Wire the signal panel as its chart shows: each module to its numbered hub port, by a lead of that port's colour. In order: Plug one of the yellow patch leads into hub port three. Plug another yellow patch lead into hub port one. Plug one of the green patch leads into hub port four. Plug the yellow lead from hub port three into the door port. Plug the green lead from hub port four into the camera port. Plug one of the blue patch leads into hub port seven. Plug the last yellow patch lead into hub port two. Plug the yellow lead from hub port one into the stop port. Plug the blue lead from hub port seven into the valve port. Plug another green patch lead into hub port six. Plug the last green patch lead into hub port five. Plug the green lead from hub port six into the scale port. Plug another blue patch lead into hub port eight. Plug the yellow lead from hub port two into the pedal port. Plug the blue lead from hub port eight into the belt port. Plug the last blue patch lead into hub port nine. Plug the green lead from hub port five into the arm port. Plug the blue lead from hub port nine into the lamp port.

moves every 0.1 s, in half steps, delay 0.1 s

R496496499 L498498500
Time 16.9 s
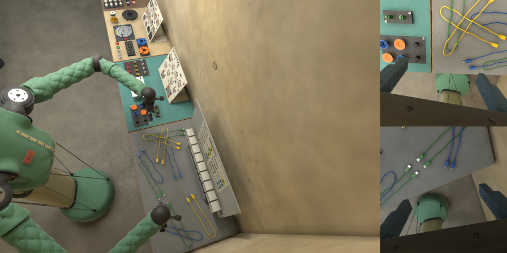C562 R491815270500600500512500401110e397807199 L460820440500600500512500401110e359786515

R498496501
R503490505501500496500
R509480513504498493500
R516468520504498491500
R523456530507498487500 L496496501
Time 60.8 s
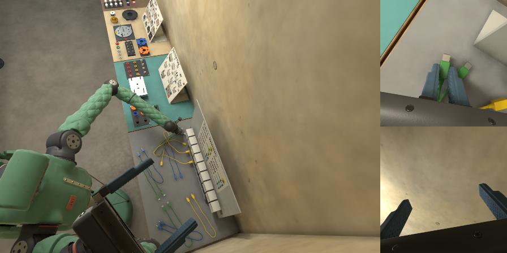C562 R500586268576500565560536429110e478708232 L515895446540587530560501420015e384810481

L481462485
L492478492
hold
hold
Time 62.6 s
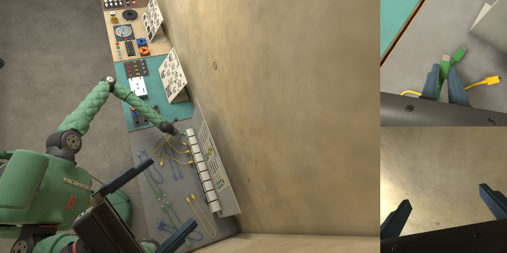C562 R500586268576500565560536429110e478708232 L507888438540587530559501419015e380804483

L423482419500506500500
L429484413498506500500
L436484406500508500500
L455486398500510500500
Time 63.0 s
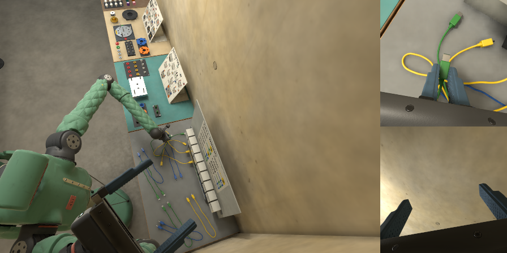C562 R500586268576500565560536429110e478708232 L492884422542586528555500417015e377801485

L469488392500510502500
L490492388500510502500e551572467
L507494386500512500500e564578458
L523496388500512500500
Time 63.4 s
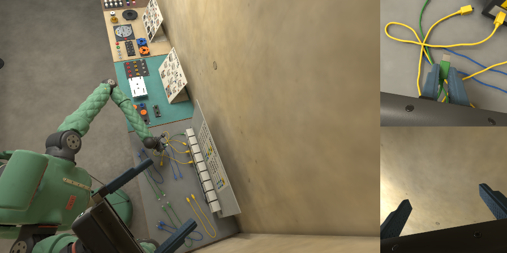C562 R500586268576500565560536429110e479708232 L486882400543587525549500413015e382811481

L533496391500512500500
L547498398500512500500
L562498408500512498500
L577500422500512498500e582552436
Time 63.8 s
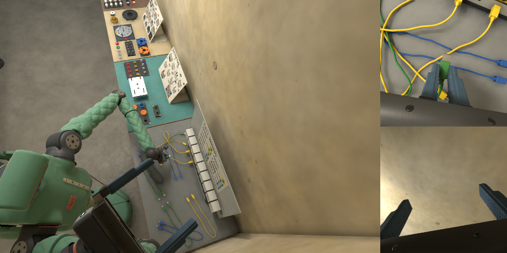C562 R501586268576500565560536429110e478708232 L493882378545587521542500409015e397827470

L586502433500510500500e584540436
L598502446498508500500e579532439
L599504456498508500500e570528441
L597512466500508498500e563522443
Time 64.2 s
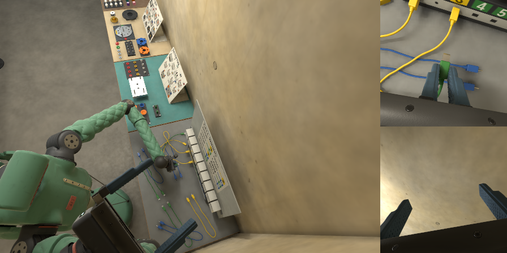C562 R500587268576500565560536429110e478708232 L512884364546587518535500406015e413836457

L584522475500506498500
L563538489
L541546502
L529536509
